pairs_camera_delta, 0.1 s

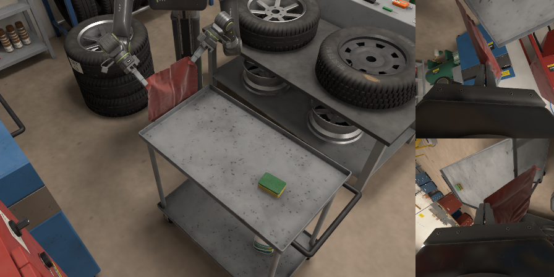R -266 -233 1508, 63 73 27, -33 -7 94, 2. L -63 -355 1606, -64 72 26, 23 50 -84, 2. Camera 2001, -3 -66 -76

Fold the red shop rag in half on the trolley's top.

R: position x=+31 y=+22 z=-17 rotation rx=-3.4 ry=-0.3 rz=+0.3 grip=-2 | L: position x=+24 y=+14 z=-11 rotation rx=-1.1 ry=+2.8 rz=-4.3 grip=+2
